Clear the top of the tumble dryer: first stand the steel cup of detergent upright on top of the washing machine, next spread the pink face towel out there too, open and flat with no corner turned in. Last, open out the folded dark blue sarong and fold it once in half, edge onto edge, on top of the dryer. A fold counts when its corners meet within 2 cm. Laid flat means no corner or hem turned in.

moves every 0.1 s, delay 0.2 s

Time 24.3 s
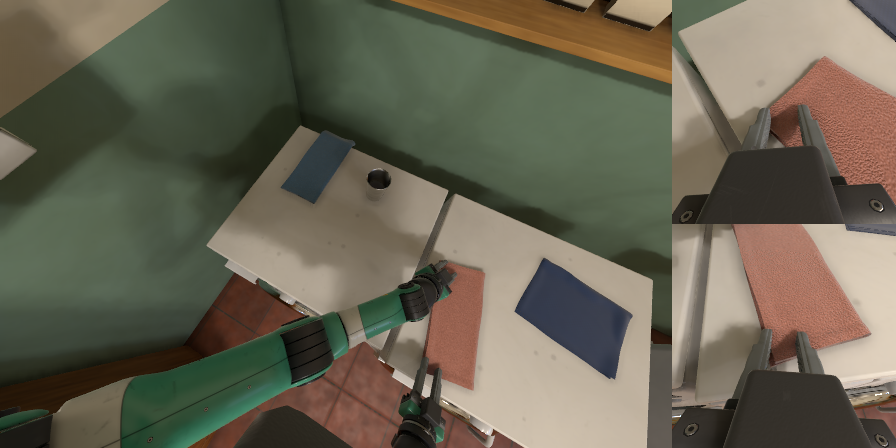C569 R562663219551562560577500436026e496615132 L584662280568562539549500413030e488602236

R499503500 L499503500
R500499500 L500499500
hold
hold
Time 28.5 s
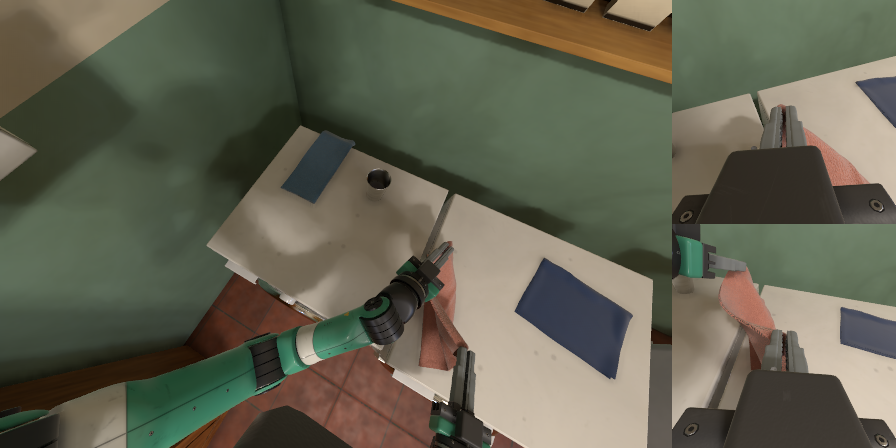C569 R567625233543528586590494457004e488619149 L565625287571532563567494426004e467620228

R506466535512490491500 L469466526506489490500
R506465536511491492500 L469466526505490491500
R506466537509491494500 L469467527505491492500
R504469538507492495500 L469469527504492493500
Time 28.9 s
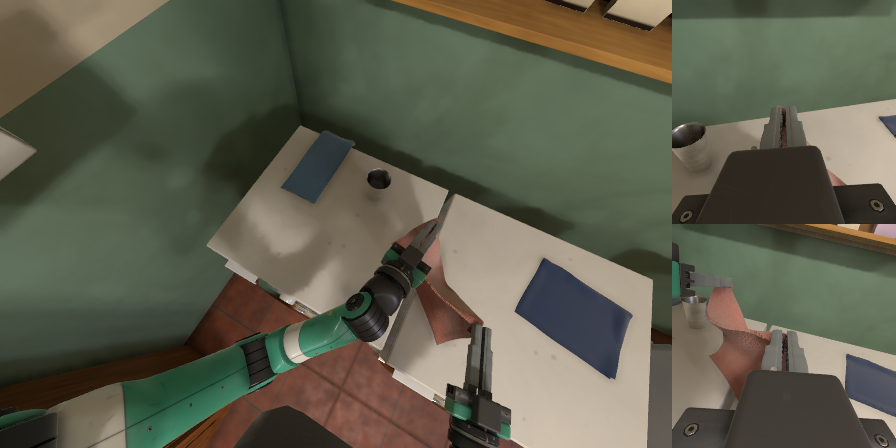C569 R569612245534510593594489467004e499624154 L554612296565518574576490436004e462622228

R502473540506491495500 L469473527503492493500
R498479542504491496500 L468479528502493494500
R495484544503491496500 L468484529501493496500
R491490547500491497500 L468490530500493497500
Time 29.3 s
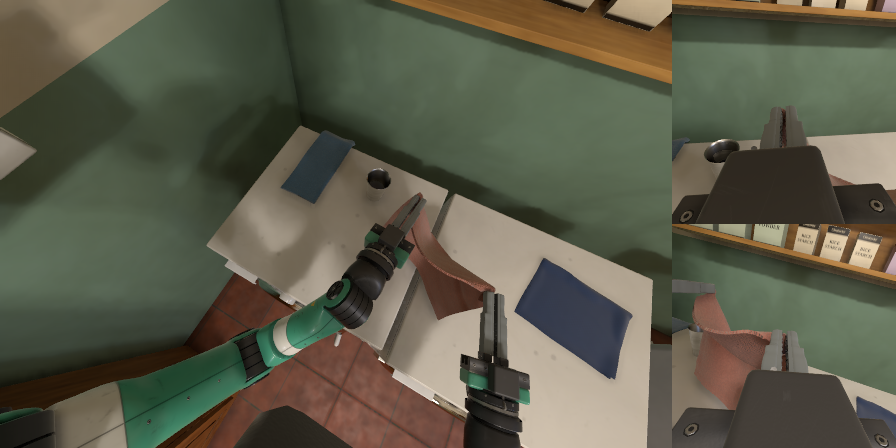C569 R570601260524499597596486476004e513628162 L543601305559509580581485443004e459623229

R488494548499492497500 L468494530499493497500
R486496549497493498500 L467497531499492498500
R485498550496494498500 L467497531499491498500
R485498550496494498500 L467497531499491498500
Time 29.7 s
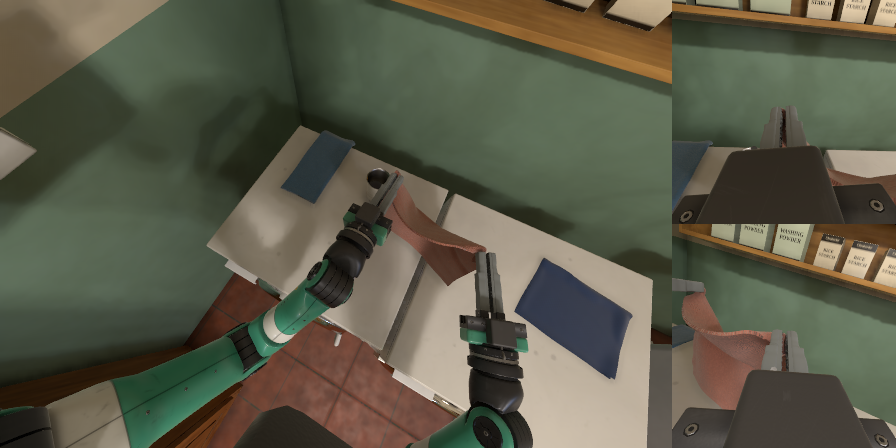C569 R567597277514497599597482486004e525629173 L531598316552507585584481449004e456624232

R486499550497494497500 L467497530499491497500
R486500547497493497500 L467498529499491498500
R485502543497492498500 L468501526499491498500
R485507532497492498500 L471507518499492498500
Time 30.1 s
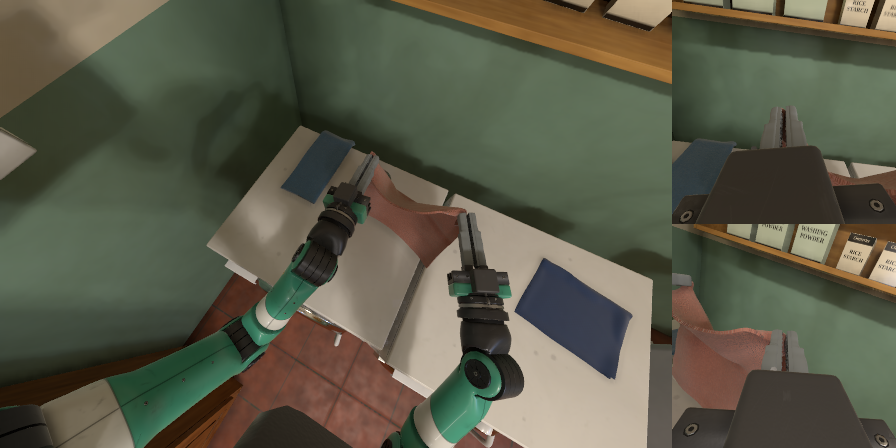C569 R562596295506501600598479494004e531626186 L519596327543507590589478459004e455623235

R485514520496493498500 L473513507499493498500
R485524502495495498500 L477522494499494499500
R484531488495495499500 L479529483498495499500
R483536477495496499500 L482535475497496500500
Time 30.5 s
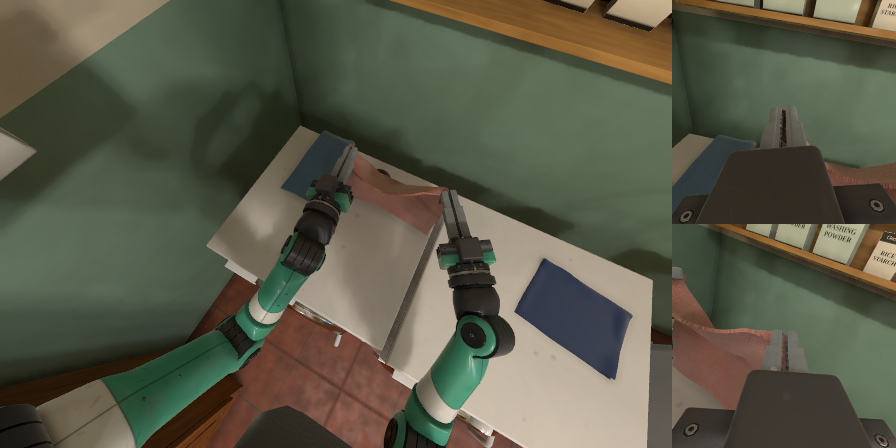C569 R556599306497505600597476505004e535623195 L508599333535507593592476468004e452624236

R483538472495496499500 L483539471495496501500
R483539470494497498500 L484539470494497501500
R483539470493498498500 L484539471493498501500
R483540470492499498500 L483539470492500501500
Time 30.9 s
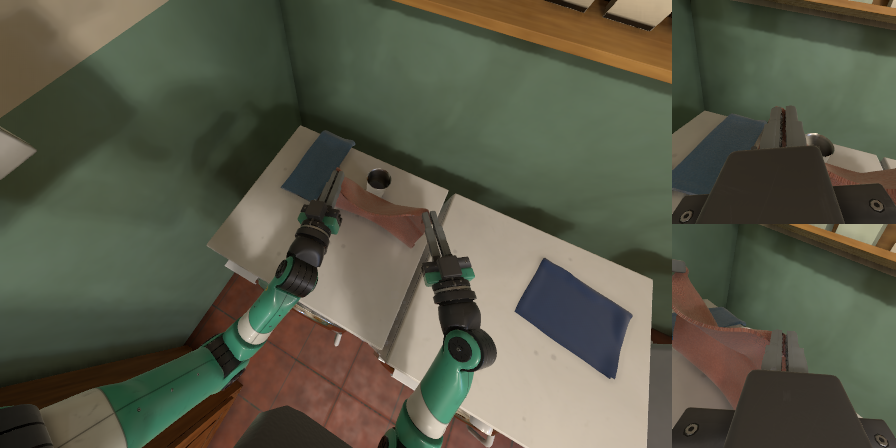C569 R550611298492511599596475511004e531626188 L502612324530511595593475474004e444627227

R483539470492500499500 L483539470492501502500
R483538469492499498500 L483539470492502502500
R483537468492499498500 L482537469492502502500
R483536467492498498500 L482536468492502502500
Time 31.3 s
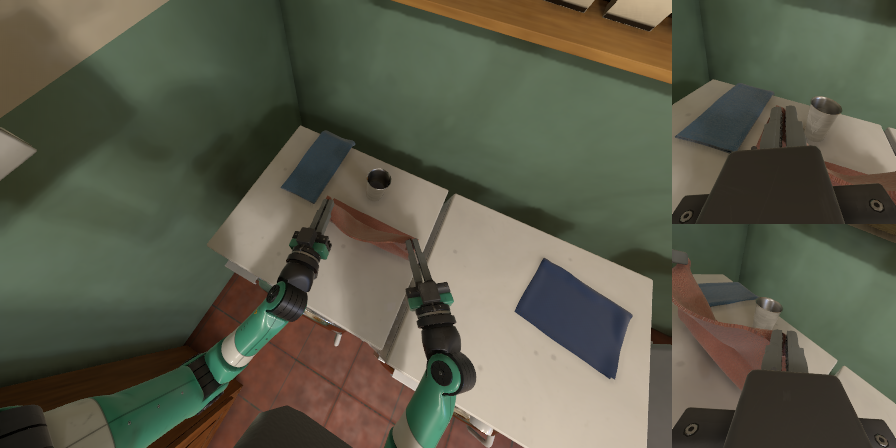C569 R544626287491521597596474514004e525629176 L496626313530521593594474476004e435629217

R483536466492498499500 L481535467492501502500
R483534465492498498500 L480534467491501502500
R483534465492499498500 L479534467491501502500
R482533464492499498500 L478533467490502502500
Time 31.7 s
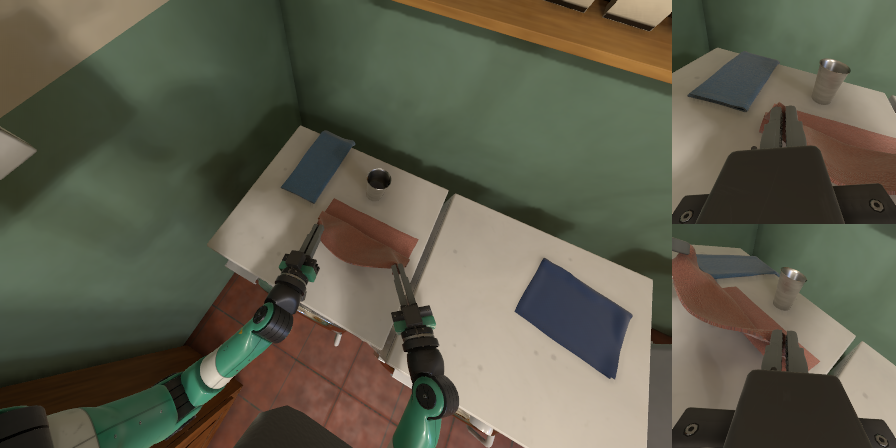C569 R538639275490530595595474519004e518629164 L489639301531531590594474477004e424628209

R482533464492498498500 L478533467489503503500
R483531465492498498500 L480531468489504503500
R484529467492497498500 L481529469490504503500
R485525470492497499500 L483525471491503503500
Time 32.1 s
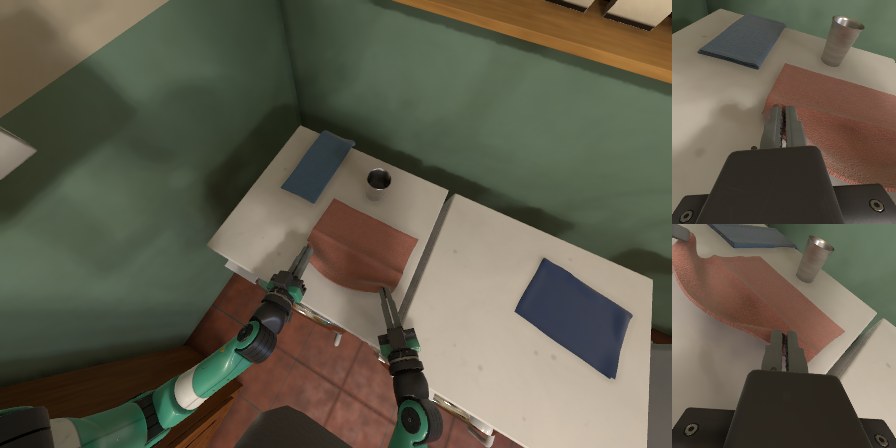C569 R531651262489540591594473523004e513627152 L481651289532543584594474477004e413625202

R486521473492498499500 L484522474492502503500
R487517476492499499500 L487518476492503503500
R489514479493499499500 L489514479493504503500
R493509487495499499500 L493508486495504502500
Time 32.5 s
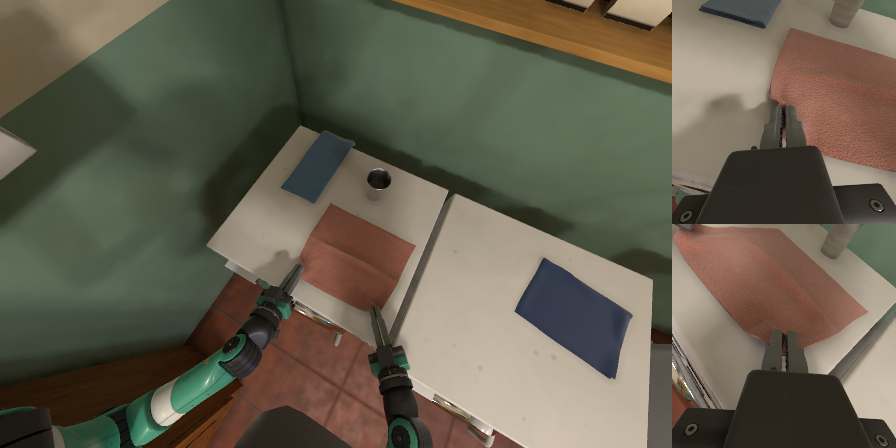C569 R526660251487549586592474528004e509624143 L475660279534553578594475476004e404621198

R497504494 L497504494
L500501499
hold
hold
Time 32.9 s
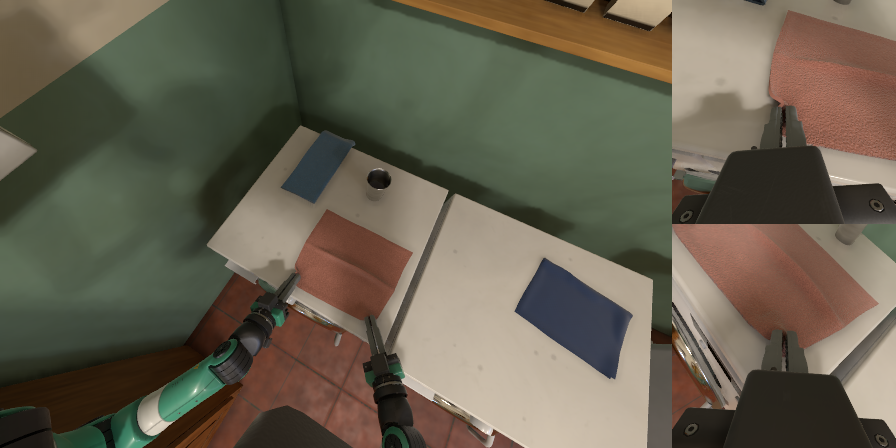C569 R524663246487554583592475530004e508622139 L473663274536558574593475474004e401618195

R500500500500500500509 L500500500500500500509
R500500500500500500522 L500501500500500500522
hold
hold
hold
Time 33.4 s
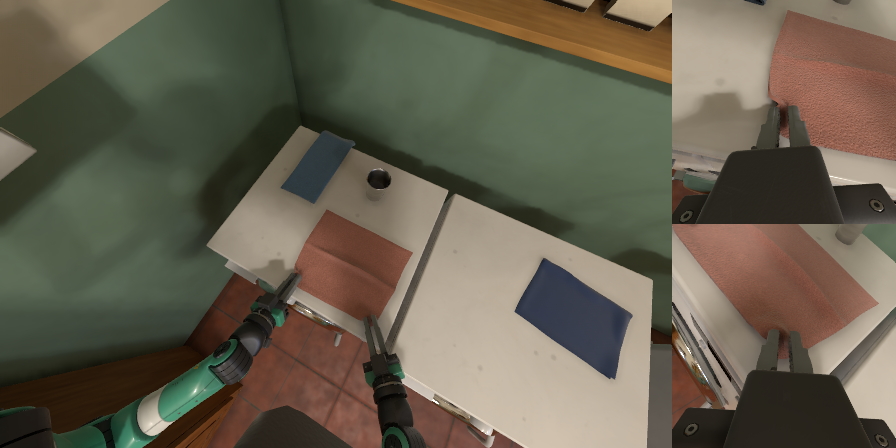C569 R524663246487554583592475530018e508622139 L473663274536557574593475474016e401618195

R499498500500501500500 L499499499
R500484499499505501500 L498485499502501501500
R502469497499509502500 L498470499504502500500
R508463497500513504500 L499464501507504501500
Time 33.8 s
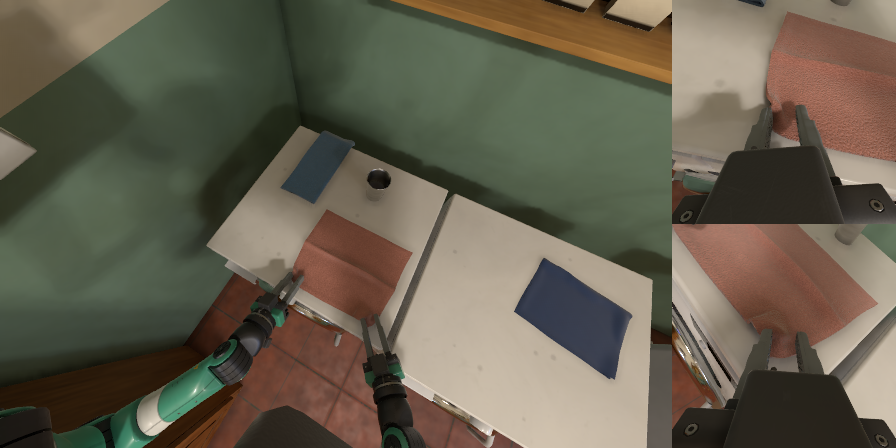C569 R524662246488554583592475530026e508622139 L473662274536557574593475474026e400618195

R513469497501515506500 L501469504508506503500
R518478499503516508500 L502477507508508505500
R520484499504517509500 L502483510507509507500
R522487499504518510500 L502486511507509508500
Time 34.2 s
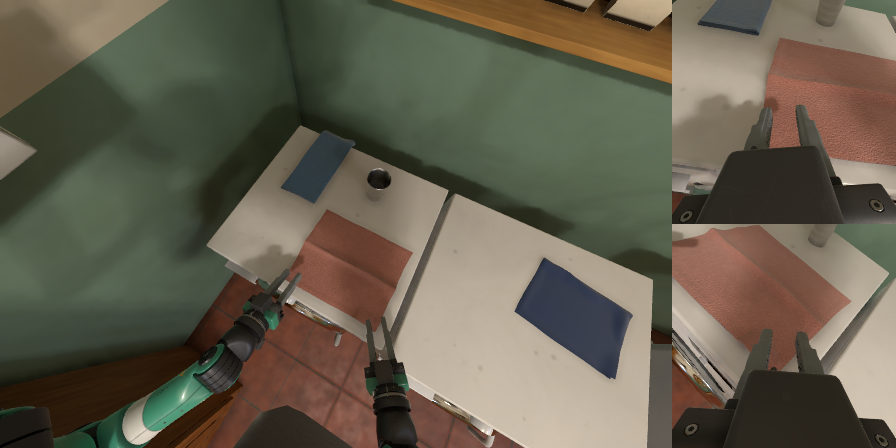C569 R527650245498554584597480515026e511620135 L473651275539552576592480466026e398617193

R523488499503518510500 L503487511508510508500
R523488500503518510500 L503488511509510507500
R522489500502516510500 L503488511509509506500
R515493500502511507500 L502491507507506504500
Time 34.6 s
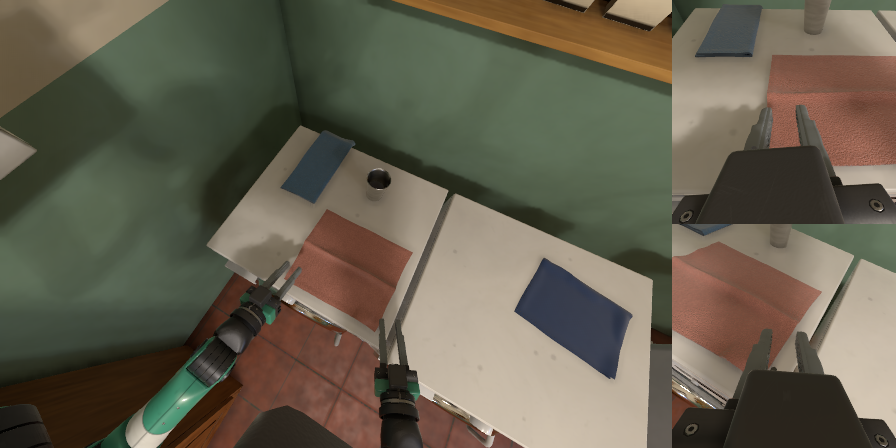C569 R534646245511550586599492492026e510620134 L473646278543550575589492454026e405617187

R508497500
hold
hold
hold
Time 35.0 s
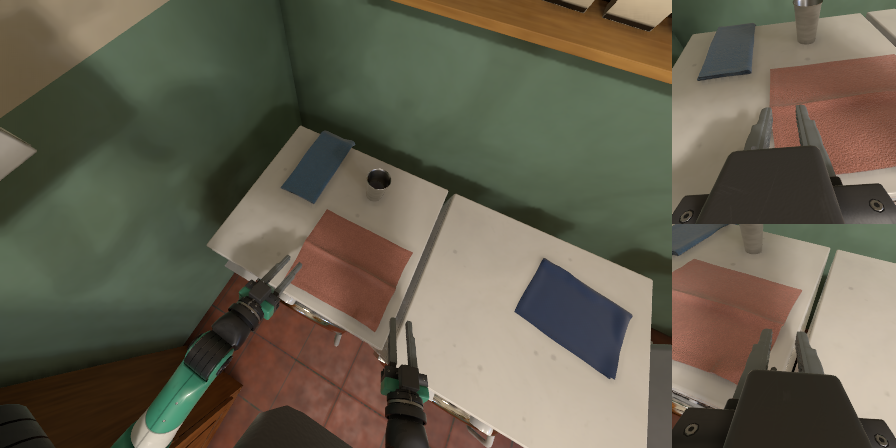C569 R539643245517550585598501480026e510620135 L474643281546546576585500448026e410618184

hold
B500495500
B500487500
B500477500
B500468500
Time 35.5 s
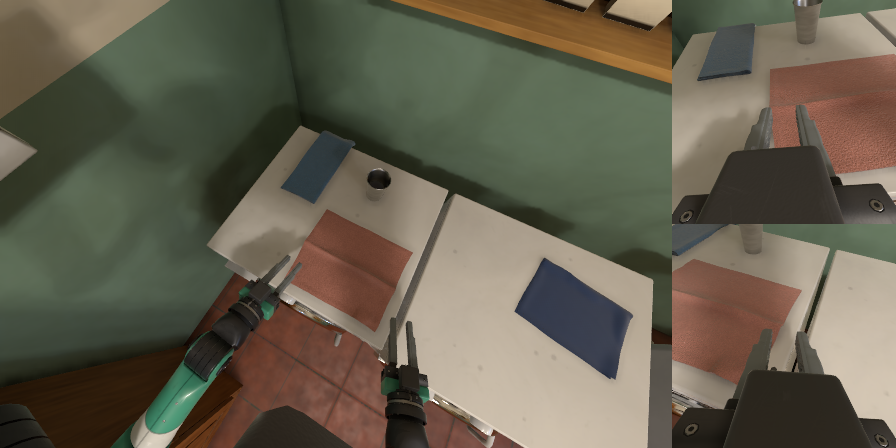C569 R539643245517550585598500480026e509620135 L474643281546546576585500448026e410618184

L501500500 B500459500
B500451500
B500445500
B500439500
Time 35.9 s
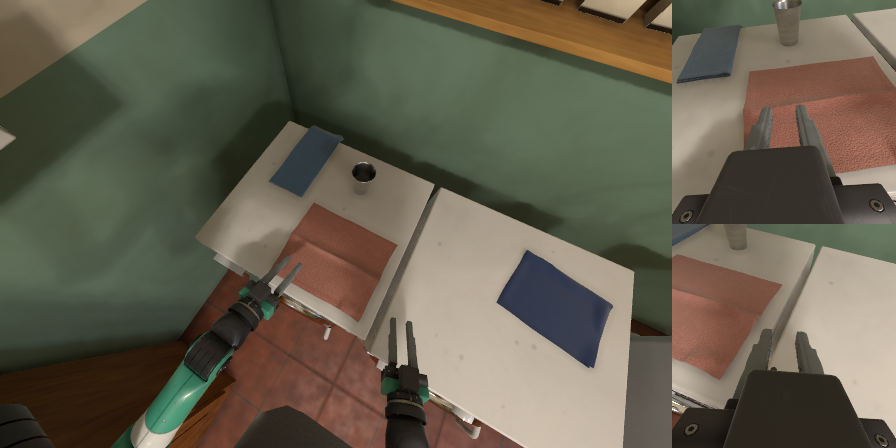C569 R539643245518550585598500480026e508620136 L474643281546546576585500448026e408618185

B500434501
B500430501
B500429500
B500428500
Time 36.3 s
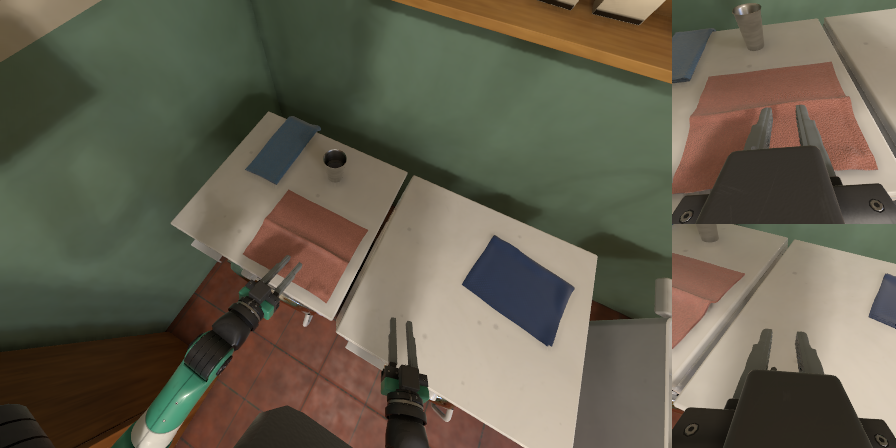C569 R539643245518550585598500480026e506620137 L474643281546546576585500448026e407618186

B500428500
B500430500
B500433500
B500438500
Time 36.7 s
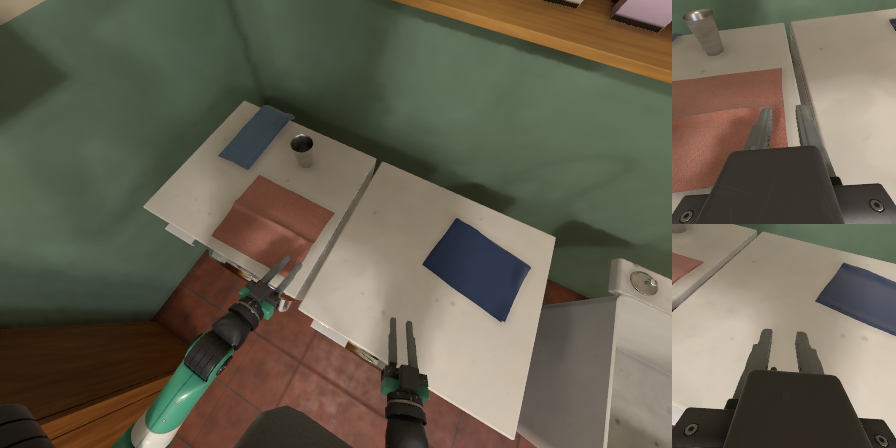C569 R539643245518550585598500480026e506620137 L474643281546546576585500448026e407618186

B500443500
B500450500
B500457501
B500466501
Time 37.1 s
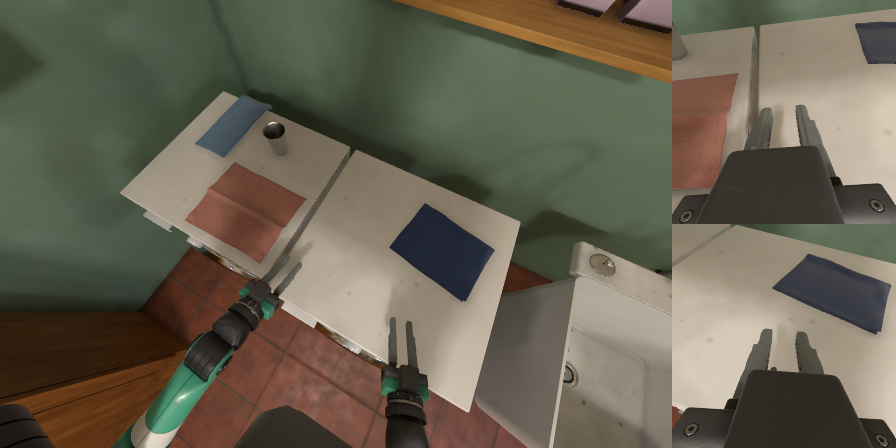C569 R539643245517550585598500480026e507620136 L474643281546546576586500448026e408618185

B500475500
B500484500
hold
hold
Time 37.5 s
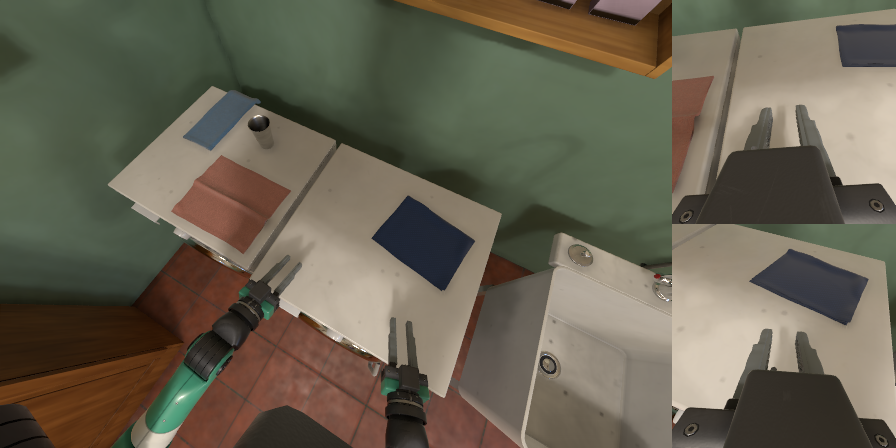C569 R539643245517550585598500480026e509620136 L474643281546546576586500448026e409618185

hold
hold
hold
hold
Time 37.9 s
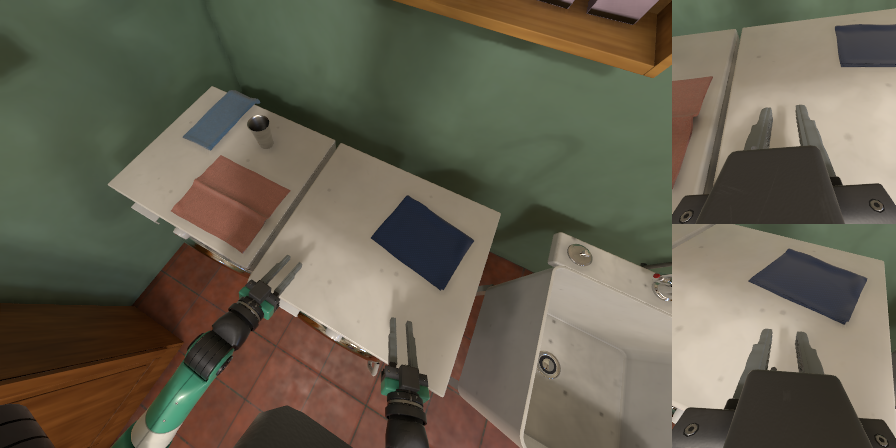C569 R539643245517550585598500480026e510620135 L474643281546546576586500448026e410618184

hold
R497504520502503500500
R494508540503505499500
R490510556504506499500
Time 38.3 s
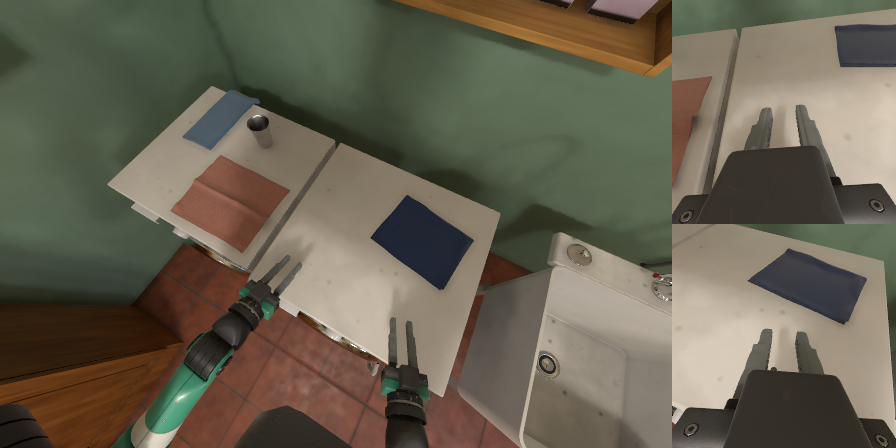C569 R539643245518550585598500480026e510620135 L474643281546546576586500448026e410618184

R489509558503506499500
R488510557502505500500
R489510557501504500500
R491511557500504500500
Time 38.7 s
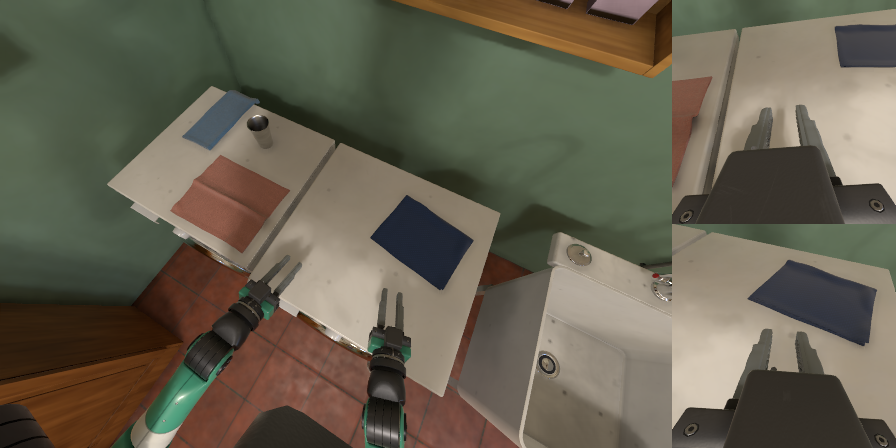C569 R536647264524546585596500472026e520626148 L474643281546546576586500448026e410618184

R493512556498504501500
R497514555496504501500
R503517554495504502500
R511520552493503502500
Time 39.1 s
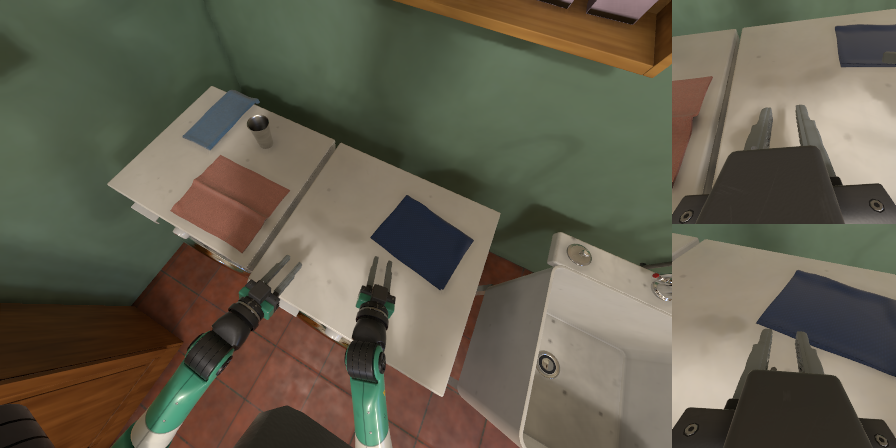C569 R533651285529546584595500467026e521629170 L474643281546546576586500448026e410618184

R516521547493502503500
R513515531
R508508514
R503503502498500501500
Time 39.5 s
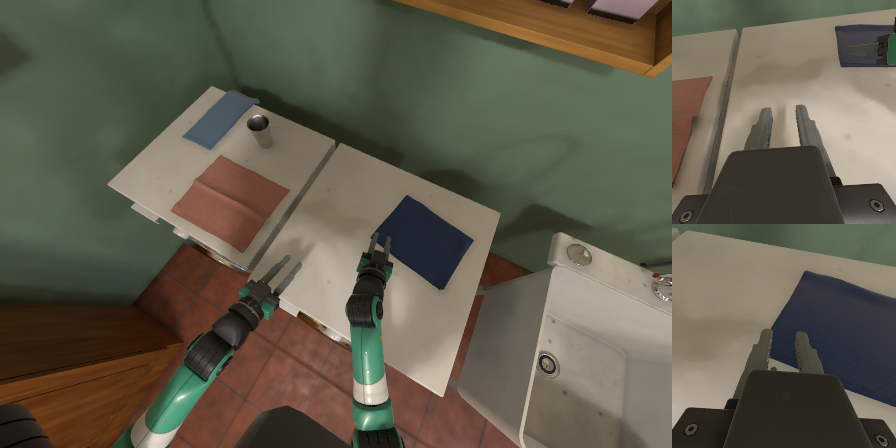C569 R536658304531552580593500464026e519625191 L474643281546546576586500448026e410618184

hold
hold
R500501500500500500500
R500501499
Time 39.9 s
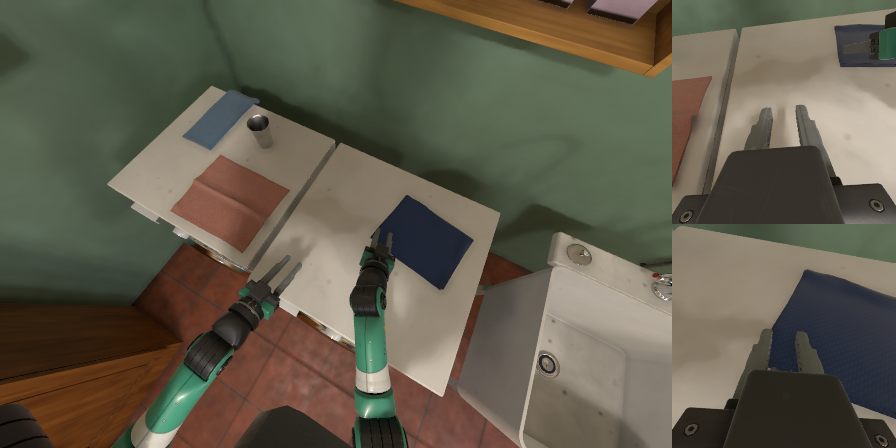C569 R537659305530554578593500464026e520624196 L474643281546546576586500448026e410618184

hold
hold
R500503500498500501500
R499507500497500501500
R499509500496500501500
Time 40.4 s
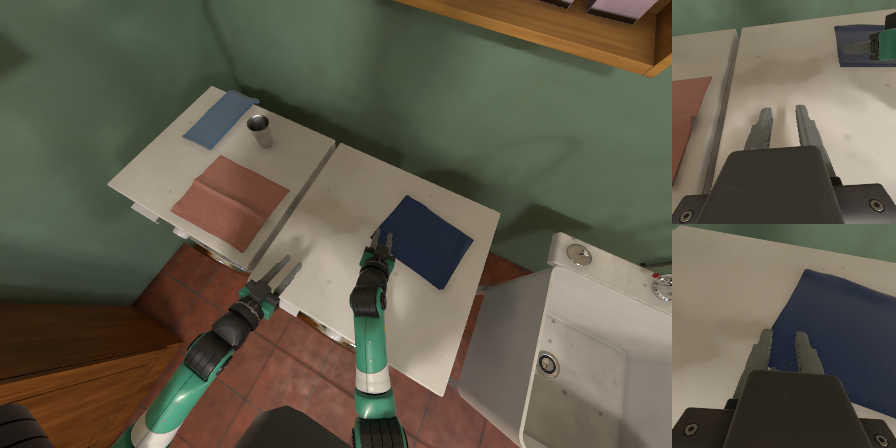C569 R537659305530554579593500464026e520624196 L474643281546546576586500448026e410618184

R499510499497500501500
R500509499
R500509499
R500506500
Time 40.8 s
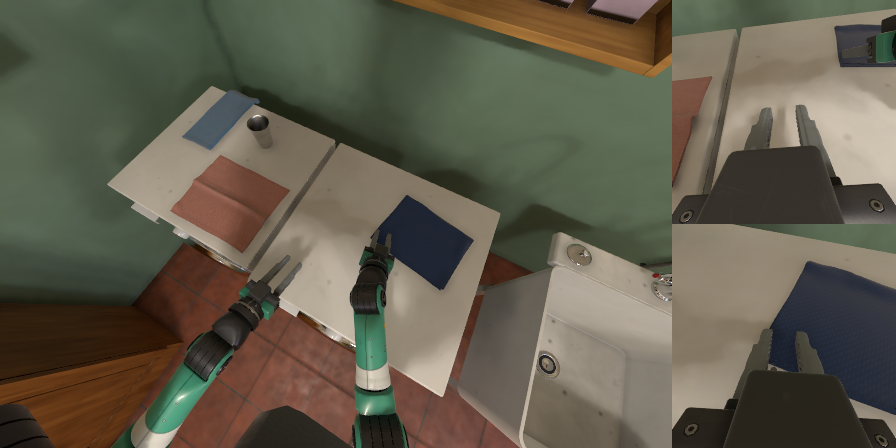C569 R537662305529557576593500464026e520623197 L474643281546546576586500448026e410618184

R500503500500500500491
R500501500
hold
R500501500500500500491
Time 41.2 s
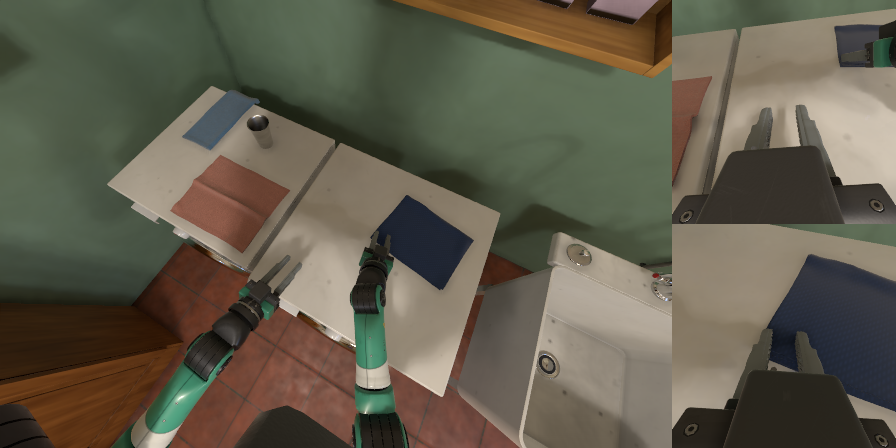C569 R537664305529558576593500464026e520623197 L474643281546546576586500448026e410618184

hold
R500501500500500500503
hold
R500501499499500500495
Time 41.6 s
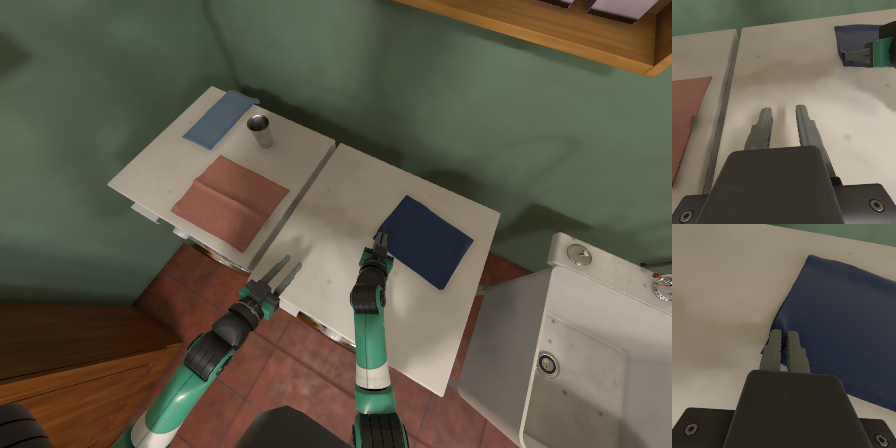C569 R537664305529558576593501464006e520623197 L474643281546546576586500448026e410618184

hold
hold
R500501500500500500500
hold
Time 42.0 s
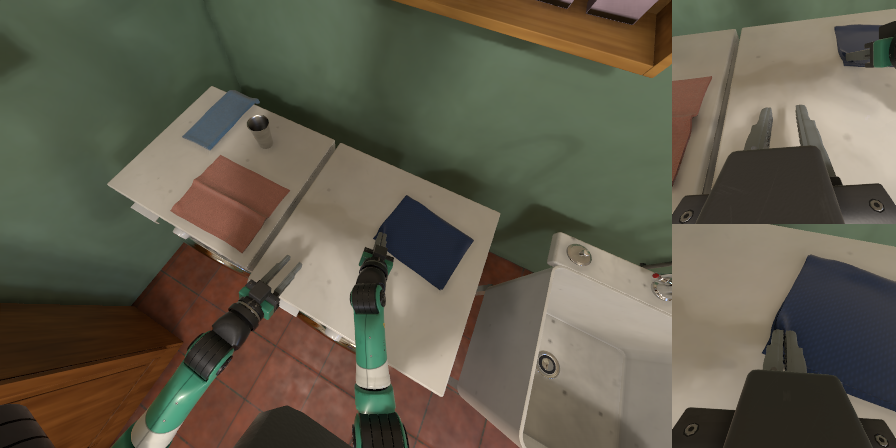C569 R537664305529558576593500464002e520623197 L474643281546546576586500448026e410618184

hold
R500497499501500499500
R500489499503500498500
R500481500504500498500
R500477501
R500481501502500500500
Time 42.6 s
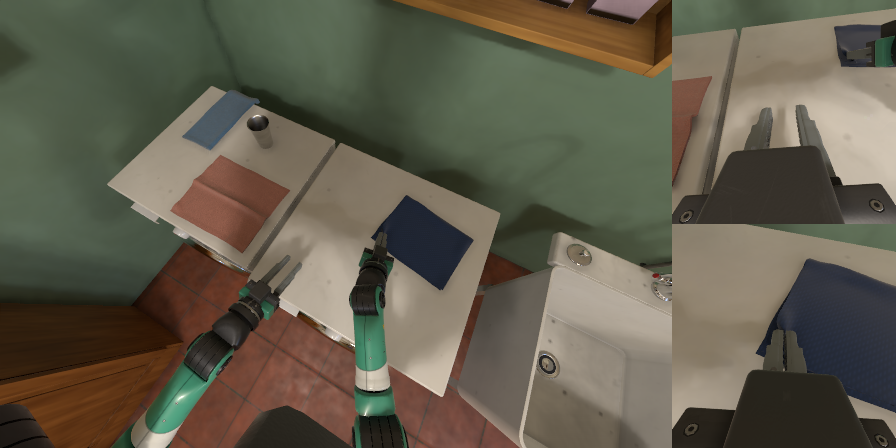C569 R537662305530556577593500464002e520624197 L474643281546546576586500448026e410618184

R500489500
hold
hold
hold
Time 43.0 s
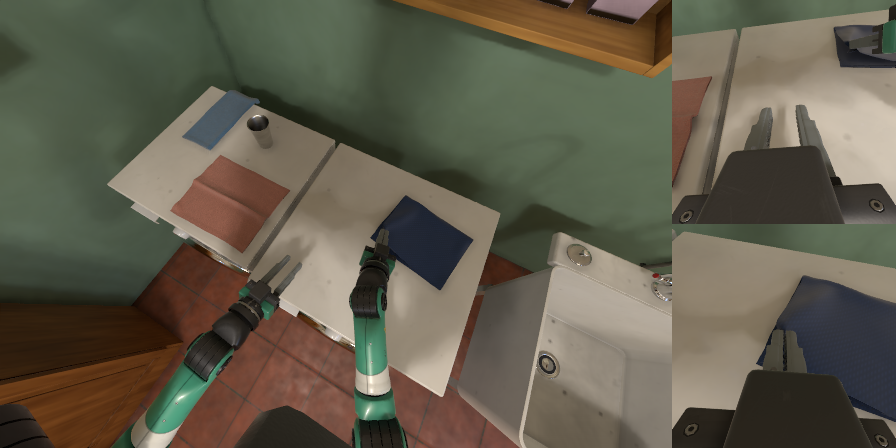C569 R537656305530554579593501464002e520624196 L474643281546546576586500448026e410618184

hold
R507497495502500499500 L519504509500501500500
R514494491503500498500 L539508518500502500500
R520491488504500498500 L555509525501503500500
R521490488 L557510525501503500500
R519491487 L556510524500503500500
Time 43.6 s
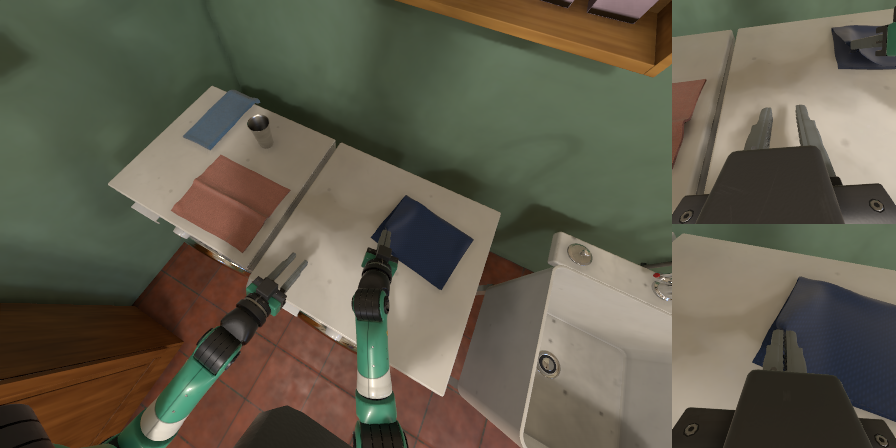C569 R539655303530552580593500464002e521625194 L480645283547546575585500447026e411621191

R520491487501500500500 L555511524
R522492487501499500500 L556511523499502500500
R524493485500497500500 L556513521498502501500
R527494482500496500500 L556516518497502502500
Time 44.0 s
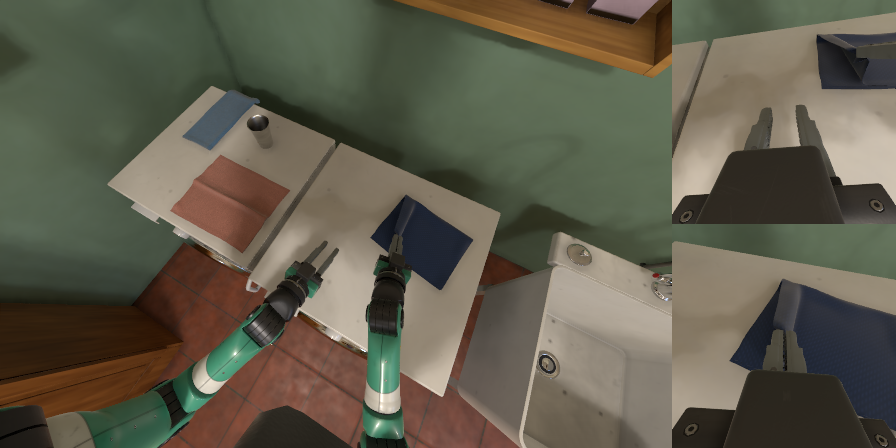C569 R546651299531550581593500464002e522626188 L500648293549545574583500445026e423628208

R530495480500496500500 L556518516496502503500
R533496479 L557520514494501504500
R532497479500498500500 L554519511494501504500
R522498486 L537513507495500503500
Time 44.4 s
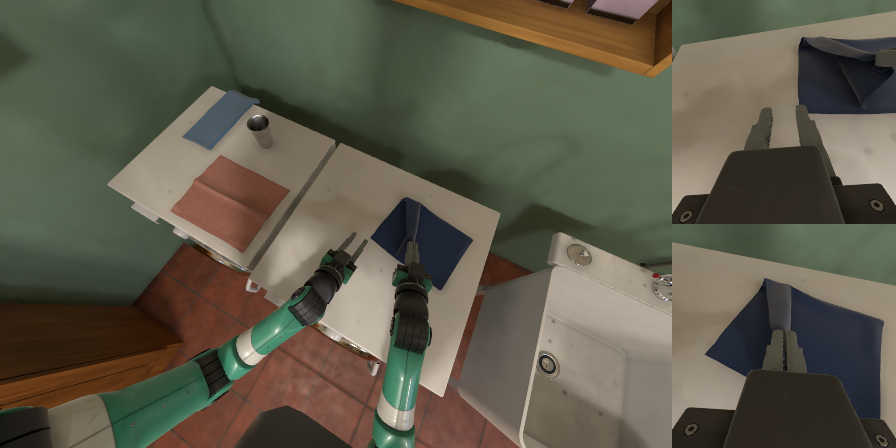C569 R556649293527550582595501468002e524627183 L521654300550548572582500443026e440629221

L517507503
hold
hold
hold
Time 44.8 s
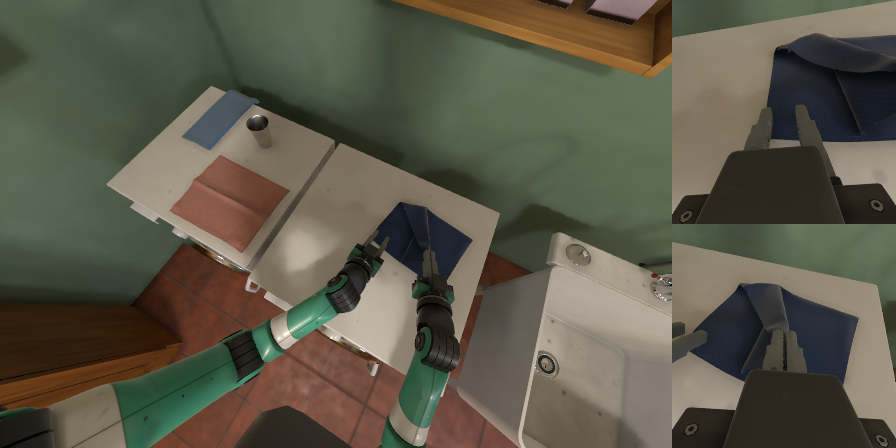C569 R564648287526550583595501470002e526628180 L536659303548554569582500443026e454625229

hold
R500500500
hold
hold
hold
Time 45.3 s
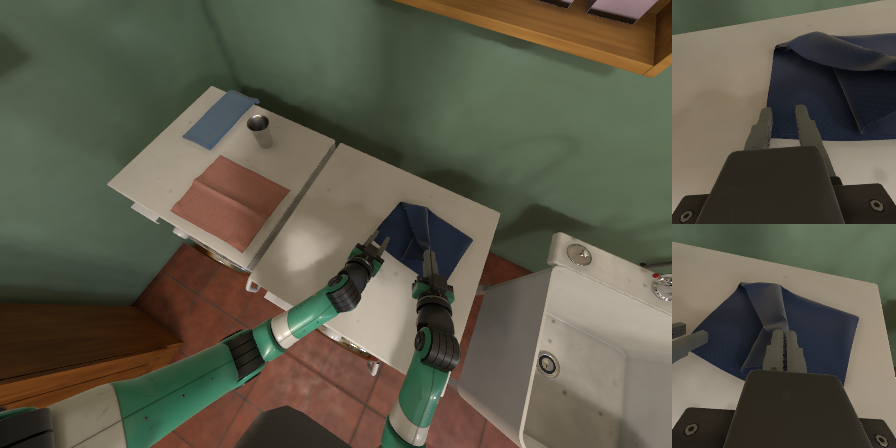C569 R564648287526550583595501470002e526628181 L536659303548554569582500443026e454625229

L500504500
L500507500499500501500
L500510500498500501500
L500509500497500502500
L500509500497500502500
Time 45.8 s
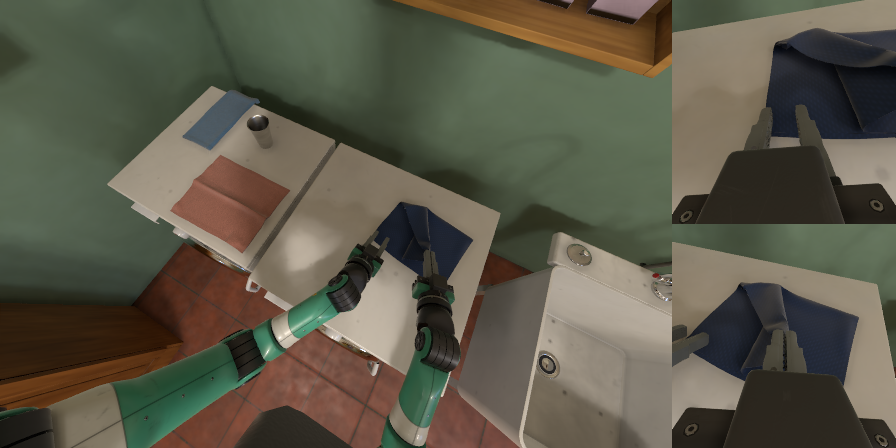C569 R564648287526550583595501470002e526628181 L536661303548555569582500443026e454625229

L500509500
hold
L500503500499500500491
hold
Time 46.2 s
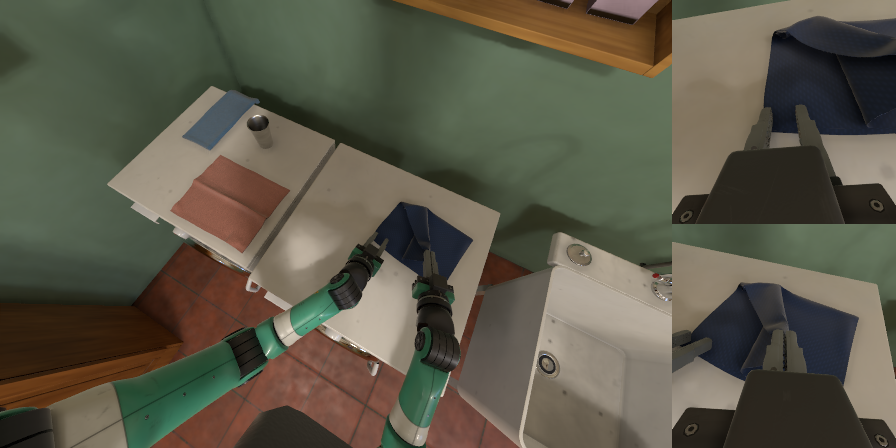C569 R564648287526550583595501470002e526628180 L536664303547558567582500443026e455625230

L500502500500500500500
L500502500500500500494
hold
hold
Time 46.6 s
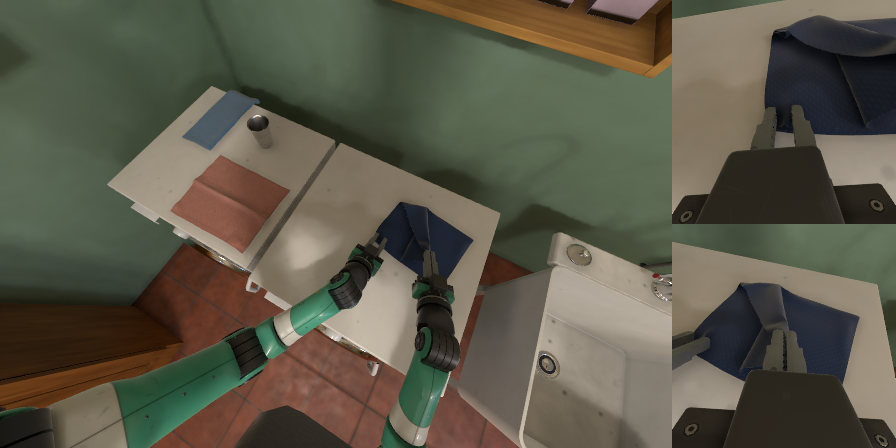C569 R564648287526550583595501470002e526628180 L536664303547558567582500443015e455625230

L500502499500500500493
L500502499500500500493
L500502499500500501504
hold
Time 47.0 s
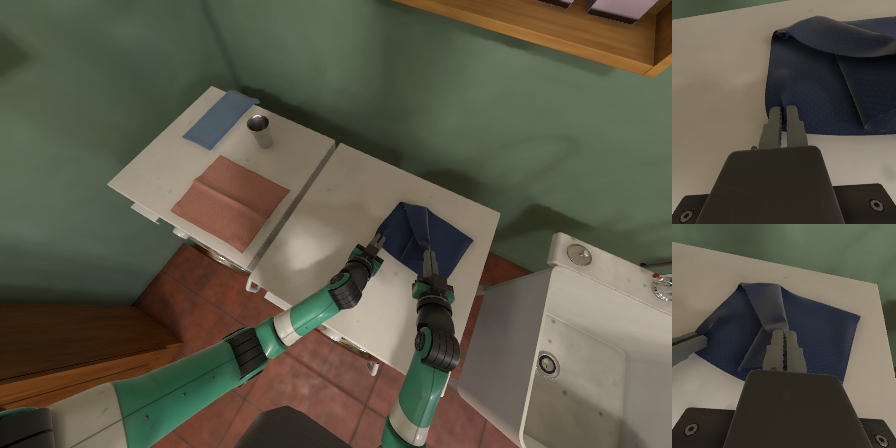C569 R564648287526550583595501470002e526628180 L536664303547557567582500443005e455625230

L500502499499500501495
hold
hold
hold
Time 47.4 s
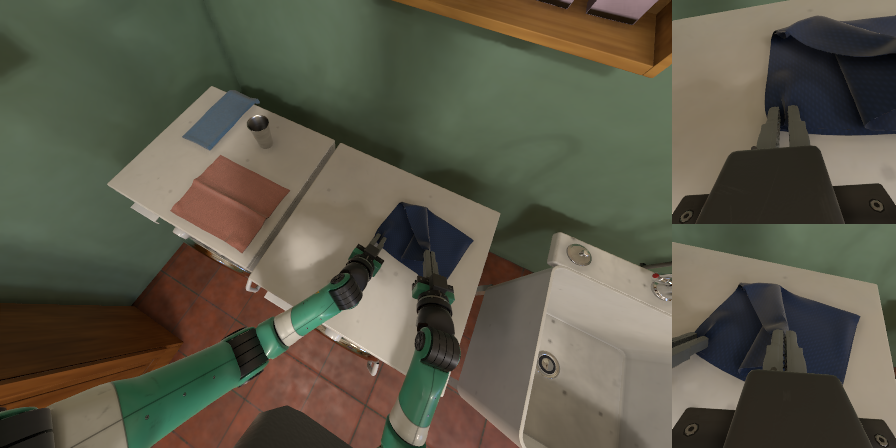C569 R564648287526550583595501470002e526628180 L536664303547558567582500443008e455625230

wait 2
L499497499501500499500
L499489499503500498500
L499481499504502497500
L500477500503505498500
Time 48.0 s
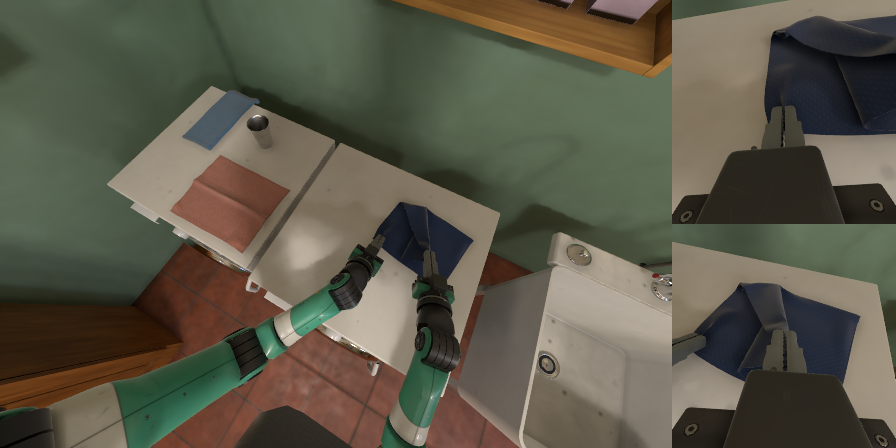C569 R564648287526550583595501470002e526628181 L536663303547557567582500443002e455625230

L500481501501505499500
L500489501
L500496500500501500500
hold
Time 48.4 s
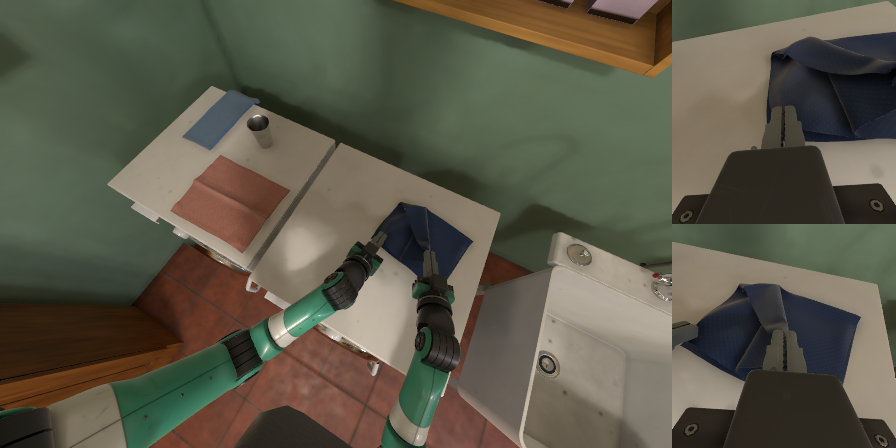C569 R564648287526550583595501470002e526628181 L536656303551554567579500439002e453625229

hold
hold
R503484500504503498500 L491482507504498496500
R506469499509505496500 L482462513509496493500
R507457499512507495500 L474448517512494491500
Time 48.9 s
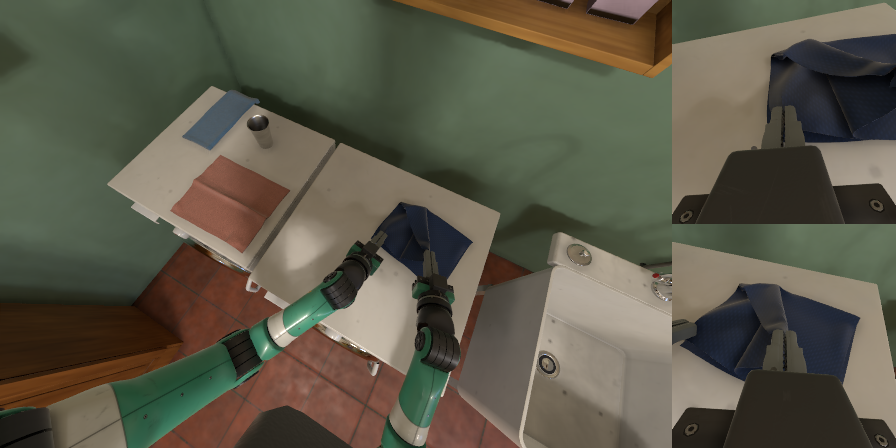C569 R564648287526550583595501470002e526628181 L536656303552554566579500438002e453625229

R508456499512507495500 L473446518513494491500
R508455499511507496500 L474446518514494491500
R509455499511507495500 L474446519514494491500
R509455500511507495500 L475445519513494492500
